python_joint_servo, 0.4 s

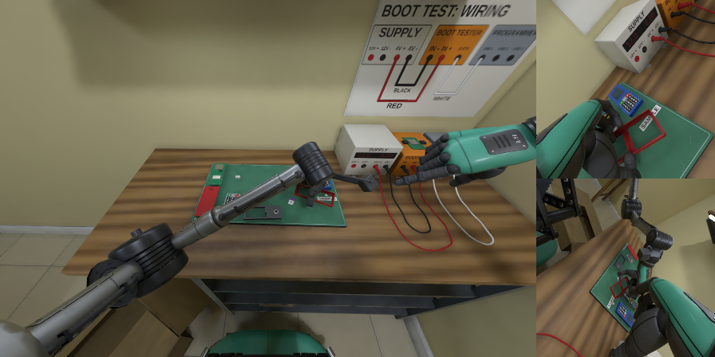R joints -6 73 35 118 114 -83 -73, 410 -325 188, 34 3 -94, -1 100 3, 72, tips 15 -12 123, 15 106 124, 6 43 75, -10 40 66, -21 39 60. L joints 57 2 -60 96 17 -89 44, 491 -131 50, 0 1 -100, -93 37 0, 27, tips 17 -18 107, 16 -75 108, 6 -44 67, -10 -41 59, -22 -40 53. Torso joints 205. Base. Head 0 36. Camera 162 0 454, 70 0 -72, 0 -100 0
right.servo_j([-0.103, 1.267, 0.611, 2.057, 1.984, -1.450, -1.278])
right.gripper.move(0.072)
right.move_thumb(0.015, -0.012, 0.123)
right.move_index(0.015, 0.106, 0.124)
right.move_middle(0.006, 0.043, 0.075)
right.move_ring(-0.010, 0.040, 0.066)
right.move_little(-0.021, 0.039, 0.060)
left.servo_j([0.987, 0.037, -1.050, 1.676, 0.301, -1.547, 0.766])
left.gripper.move(0.027)
left.move_thumb(0.017, -0.018, 0.107)
left.move_index(0.016, -0.075, 0.108)
left.move_middle(0.006, -0.044, 0.067)
left.move_ring(-0.010, -0.041, 0.059)
left.move_little(-0.022, -0.040, 0.053)
torso.move(0.205)
base.move(0.000, 0.000, 0.000)
head.move(0.000, 0.627)

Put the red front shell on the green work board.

right.gripper.move(0.071)
right.move_index(0.016, 0.106, 0.124)
right.move_little(-0.021, 0.040, 0.060)
left.servo_j([1.013, 0.171, -0.968, 1.693, 0.572, -1.399, 0.392])
left.gripper.move(0.012)
left.move_thumb(0.016, -0.022, 0.106)
left.move_index(0.016, -0.071, 0.107)
left.move_little(-0.021, -0.040, 0.053)
